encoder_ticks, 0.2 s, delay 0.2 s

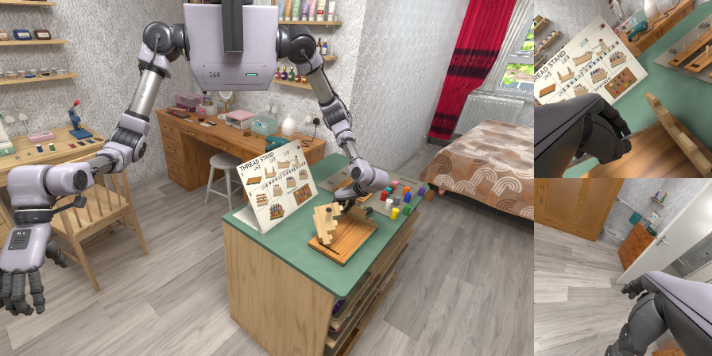R joints 21 22 82 23 -67 -3, 593 -426 1009, 0 0 -100, 100 0 0, 96, tips 15 -12 123, 26 105 124, 5 106 125, -16 106 122, -40 102 103. L joints -19 34 92 58 -101 -142, 169 427 830, 2 -1 -100, 78 63 0, 1, tips 14 -39 124, 21 -57 126, 5 -54 123, -12 -41 58, -27 -38 54. Torso joints 783. Base. Camera 1051 -20 1510, -86 12 -49, 13 99 2
2292,2295,2980,2307,1286,2011,96,15,-12,123,26,105,124,5,106,125,-16,106,122,-40,102,103,1830,2437,3096,2706,902,437,1,14,-39,124,21,-57,126,5,-54,123,-12,-41,58,-27,-38,54,783,0,0,2048

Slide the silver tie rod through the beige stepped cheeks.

2290,2294,2981,2306,1286,2012,96,15,-12,123,26,105,124,5,106,125,-16,106,122,-40,102,103,1825,2445,3100,2708,896,448,0,16,-51,120,20,-49,122,5,-52,124,-12,-42,56,-27,-39,51,783,0,0,2048
